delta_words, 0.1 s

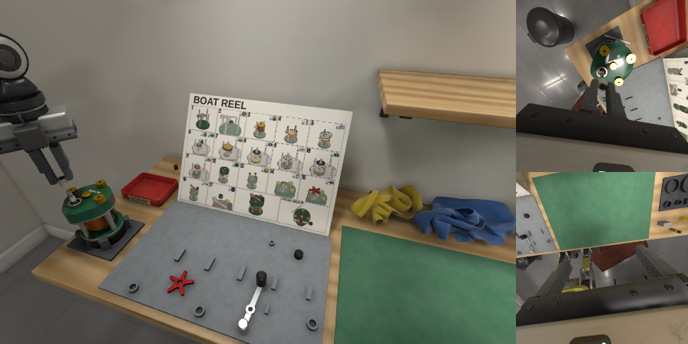R 396 119 159, 0 100 0, 97 0 -23, 110. L -375 282 385, 0 100 0, 85 0 53, 15. Base. Head 13 36. Camera 481, 0 58 81, 100 0 0

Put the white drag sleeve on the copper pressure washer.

R right 0 L down 5 tipaway 0 close 15 B500500500
